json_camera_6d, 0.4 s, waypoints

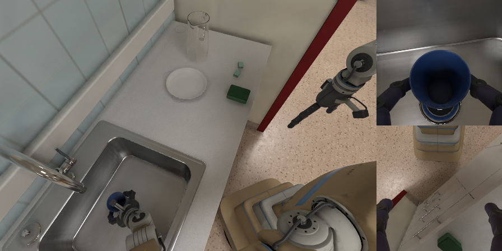R 389 -26 607, 1 49 87, -93 32 -17, 126, tips 0 -74 146, 0 74 147. L -274 307 756, -59 3 80, 51 -75 41, 63, tips 0 42 146, 0 -38 146. Camera 1636, -1 -49 -87
{"right": {"position": [0.389, -0.026, 0.607], "rotation": [0.366, 0.808, -0.463, -0.931, 0.323, -0.171], "gripper": 0.126, "thumb": [0.000, -0.074, 0.146], "index": [0.000, 0.074, 0.147]}, "left": {"position": [-0.274, 0.307, 0.756], "rotation": [-0.618, -0.659, -0.429, 0.515, -0.752, 0.412], "gripper": 0.063, "thumb": [0.000, 0.042, 0.146], "index": [0.000, -0.038, 0.146]}}

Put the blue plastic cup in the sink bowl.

{"right": {"position": [0.389, -0.026, 0.608], "rotation": [0.365, 0.808, -0.462, -0.931, 0.323, -0.172], "gripper": 0.126, "thumb": [0.000, -0.074, 0.146], "index": [0.000, 0.074, 0.147]}, "left": {"position": [-0.275, 0.310, 0.760], "rotation": [-0.618, -0.658, -0.430, 0.514, -0.752, 0.412], "gripper": 0.049, "thumb": [0.000, 0.029, 0.145], "index": [0.000, -0.020, 0.143]}}
